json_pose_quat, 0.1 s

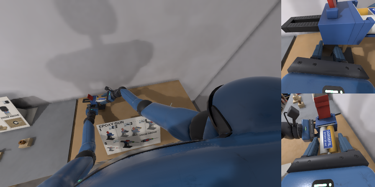R 657 105 131, 27 83 -49, 95 -31 0, 64. L 685 198 59, 90 -16 -41, -28 -92 -27, 34. Base. Camera 97 -27 903, 52 -22 -82, -39 -92 0
{"right": {"position": [0.657, 0.105, 0.131], "rotation": [0.296, -0.698, -0.507, -0.410], "gripper": 0.064}, "left": {"position": [0.685, 0.198, 0.059], "rotation": [0.034, -0.815, 0.197, -0.544], "gripper": 0.034}, "base": [0.000, 0.000, 0.000]}

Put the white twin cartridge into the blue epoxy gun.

{"right": {"position": [0.657, 0.104, 0.135], "rotation": [0.295, -0.699, -0.507, -0.408]}, "left": {"position": [0.685, 0.198, 0.060], "rotation": [0.033, -0.815, 0.197, -0.544], "gripper": 0.001}}
